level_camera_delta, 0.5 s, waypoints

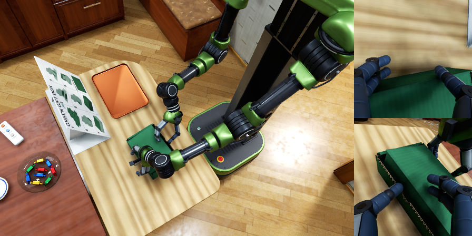R 27 1211 515, -29 57 -77, -90 -44 1, 41, tips 0 -26 144, 12 32 146, -12 33 147. L -102 1245 412, -42 91 5, -41 -24 88, 75, tips 0 46 146, 12 -46 146, -12 -46 147. Base. Camera 1319, 6 88 46, 100 -7 0

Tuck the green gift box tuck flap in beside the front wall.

R510507500510501494541t500475502i500512500m500511500 L498503499500500500501t500500500i500500500m500500500 B500500500
